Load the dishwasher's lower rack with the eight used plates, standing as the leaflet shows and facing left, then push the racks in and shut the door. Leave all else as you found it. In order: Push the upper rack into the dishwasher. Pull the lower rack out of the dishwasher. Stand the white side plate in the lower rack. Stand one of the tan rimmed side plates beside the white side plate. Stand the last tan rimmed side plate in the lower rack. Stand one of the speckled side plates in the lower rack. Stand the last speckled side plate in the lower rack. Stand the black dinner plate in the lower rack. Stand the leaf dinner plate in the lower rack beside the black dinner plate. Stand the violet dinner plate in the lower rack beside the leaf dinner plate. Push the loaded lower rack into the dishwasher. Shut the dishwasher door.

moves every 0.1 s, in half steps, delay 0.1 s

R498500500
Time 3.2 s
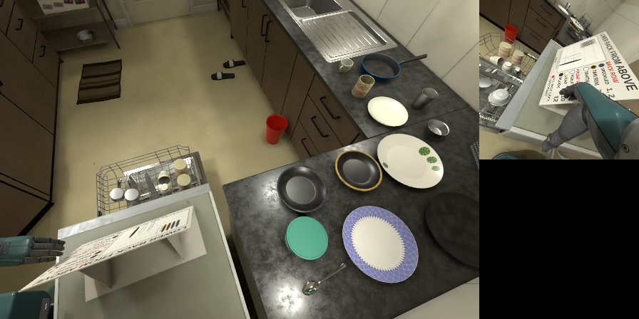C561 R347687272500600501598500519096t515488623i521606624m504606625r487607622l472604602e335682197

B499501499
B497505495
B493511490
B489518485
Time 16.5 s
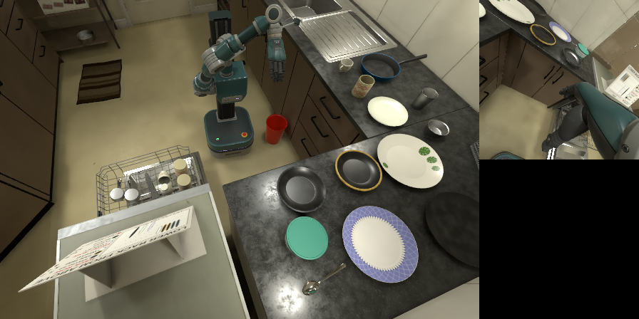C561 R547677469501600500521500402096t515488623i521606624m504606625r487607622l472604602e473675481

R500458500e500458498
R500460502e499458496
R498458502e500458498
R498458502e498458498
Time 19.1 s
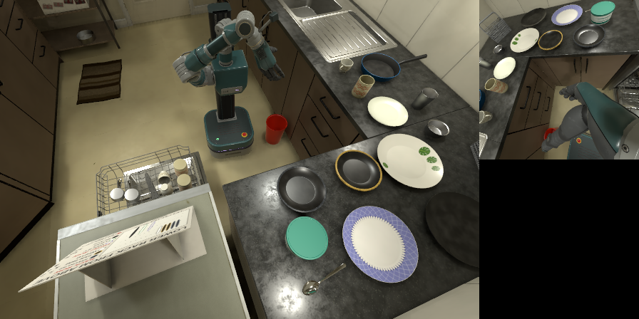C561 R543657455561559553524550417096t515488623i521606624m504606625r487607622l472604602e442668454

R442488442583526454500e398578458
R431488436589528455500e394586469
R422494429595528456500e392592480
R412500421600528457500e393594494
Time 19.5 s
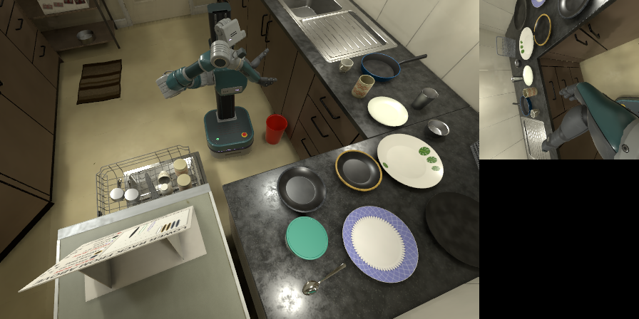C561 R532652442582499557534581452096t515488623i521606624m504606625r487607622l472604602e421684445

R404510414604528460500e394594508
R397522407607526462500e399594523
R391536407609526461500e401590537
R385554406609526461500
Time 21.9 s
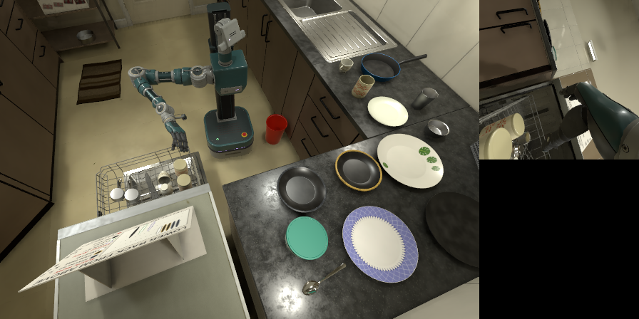C561 R428737395499557418573444460096t515488623i521606624m504606625r487607622l472604602e359724507

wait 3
R503496504
hold
hold
R500498502500502500500m500499500
R494490501502506502500t500503501i500499500r500498500l500499501
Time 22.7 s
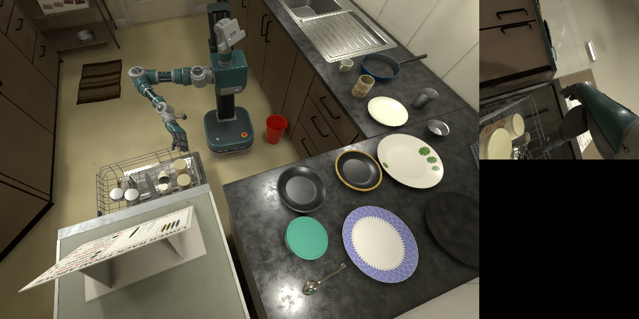C561 R428737395499557418573444461096t515488623i521606624m504606625r487607622l472604602e359724507

R486478503504510501500t500511503i500494502m500497501r500494500l500496502
R473466507510520498500t500504501i500496501m500495500r500495500l500497502
R460454514515530495500t500507501i500492501m500490500r500492500l500494503
R452446517519534492500t500508499i500490500m500489499r500489500l500494503
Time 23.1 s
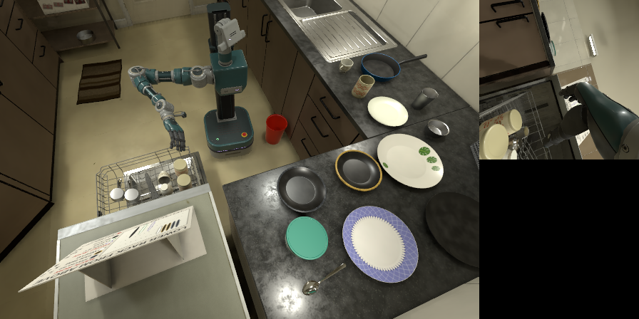C561 R424733395493560420569445452093t515495625i521602625m504603626r488602622l472601604e359723508

R449442520519534490500t500510500m500488500r500488500l501493503
R443432523521536490500t500509499m500488500r500488500l501493503
R436428526522540488500t500510499i500495498m500488500r500488500l501493503
R427448536523542481500t500511500i500490500m500488500r500488500l500489502
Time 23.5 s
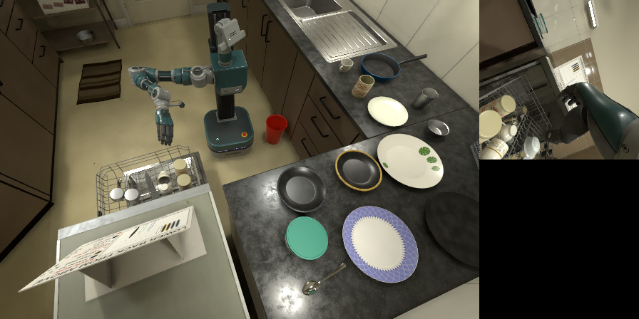C561 R412721400479572434550450430071t515504625i521591626m504589625r488589622l472594607e359722508

R421484545520546476500t500505500i500495500m500495500r500495500l500494501
R421536554515544471500t500504500i500494500m500495500r500495500l500496500
R430584558508540468500t500503500i500495500m500495500r500495500l500497500
R442616562502532469500l500496500
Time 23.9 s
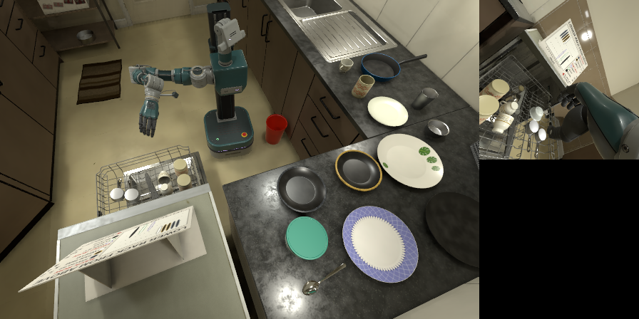C561 R396719409475584453517456412053t515513624i521584625m504579625r488579622l473585609e359721514

R458632559497524474500t500504500i500495500m500495500r500495500l500496500
R472634554496516478500t500504500i500495500m500495500r500495500l500497500e525512601
R480632546494512481500t500504500i500495500m500495500r500495500l500497500e522532575
R485628539493510483500t500504500i500495500m500495500r500495500l500497500e519546557
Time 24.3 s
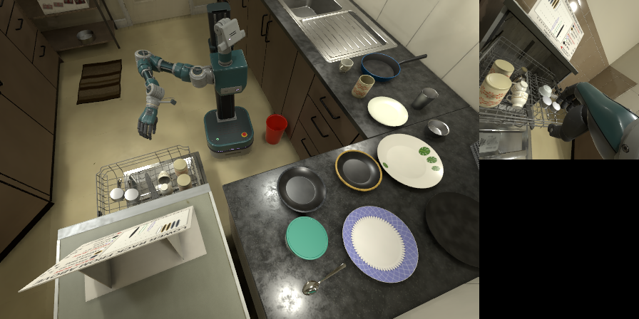C561 R386746421483588456491455411042t515517624i521577625m504573625r488572622l473580610e363719540

R491618526493508485500t500504500i500495500m500495500r500495500l500497500
R506580487492504491500t500504500i500495500m500495500r500495500l500497500
R519538448494502499500t500504500i500495500m500495500r500495500l500496500
R522514435496500503500t500504500i500495500m500495500r500495500
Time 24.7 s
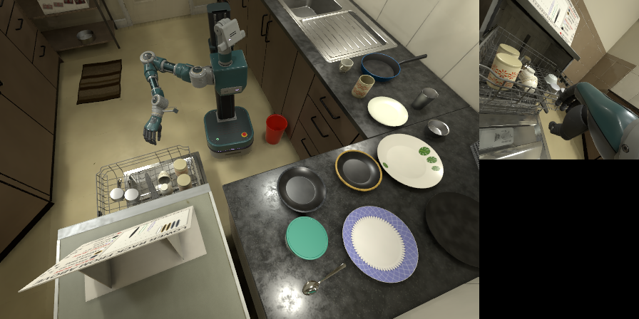C561 R385768425490587452481451415032t515522624i521571625m504566625r488566622l473576610e365730547

R518508444498500502500t500505500i500495500m500495500r500495500l500496500
R516504454496500501500t500505500i500495500m500495500r500495500l500496500
R518504456t500505500i501498501m500495500r500495500l500496500
R521502451496500503500t500505500i501498501m500495500r500495500l500495500
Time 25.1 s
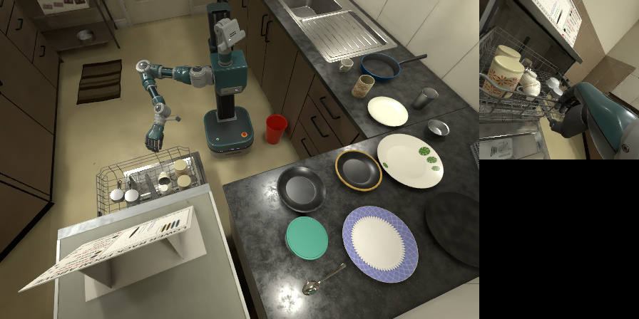C561 R388771413489585449481448417019t515527624i520562625m504560625r488560622l472572610e360733532

R524502445496498503500t500505500i501497501m500495500r500495500l500495500
R529500429496498501500t500505500i500497501m500495500r500494500l500494500
R533500414496498501500t500505500i500497501m500495500l500494500
R536500402494496503500t500505500i500497501l500494500
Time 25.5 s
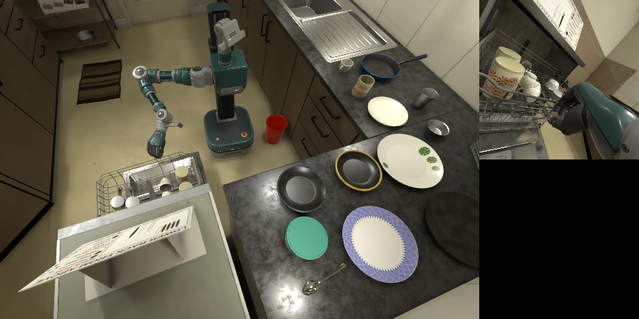C561 R392771402489584447482446418006t515533625i521554625m504554626r488554622l472566610e359733518

R536502398493496503500t500505500i501498501l500494500
R538504397492498501500t499505500l500494500
R538504399494498501500t499506500l500494500e526478391
R540504401494498501500t500505498i500498499m500499499l500495500
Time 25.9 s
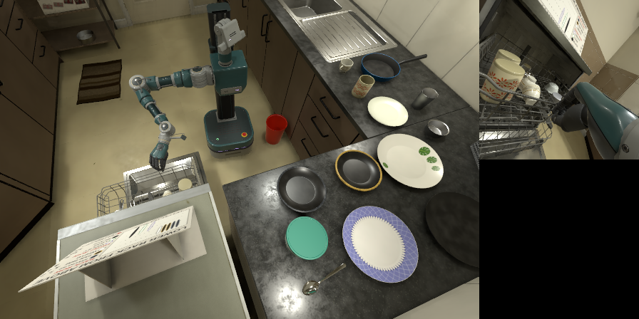C561 R399771381489581442484441421000t515538625i521550626m504550625r488551622l472558610e361730494

R540502401492498501500t501514495i499493497m500497499
R542502400492496501500t503523490i499489495m500495498
R542498398492496501500t507541476i498479489m501490495
R540496399493498503500t507540476m501491494
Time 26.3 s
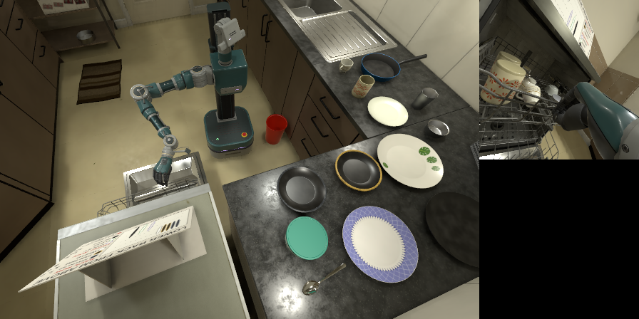C561 R407772360490578439486438423000t514541624i521548625m504548625r488551622l472553610e369727473

R536494402492498501500t507537477
R537494404492498501500i497478488
R537494404492498501500
R539498405492498501500t506529484i498481491m500492496e583486421
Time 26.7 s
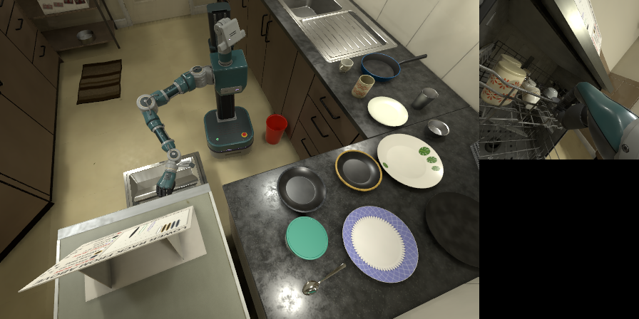C561 R415772338490575435488434426000t514546622i521550625m505548624r488551622l472553610e381729457

R538498407492498501500t506529483i497482491e590488426
R533494416492498501500i497481490e585506441
R527498430494498501500t505526486i498483492m499493496
R519498448t505527485i497482491
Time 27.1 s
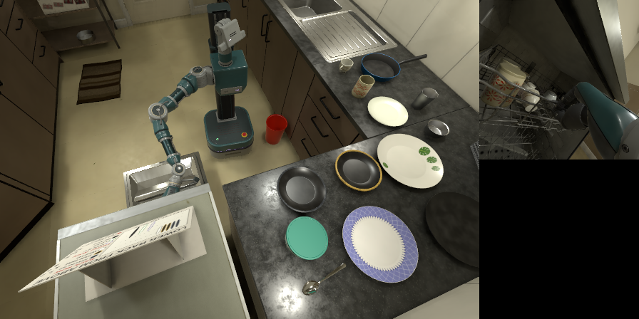C561 R423772319491572431490430429000t515546622i522550625m506549625r488551622l472553610e398729442

R514498465496500501500
R506498478t505525487i499483492
R504500489t507534478i497478488m501490494
R502500491t506525487i498485493m501494496
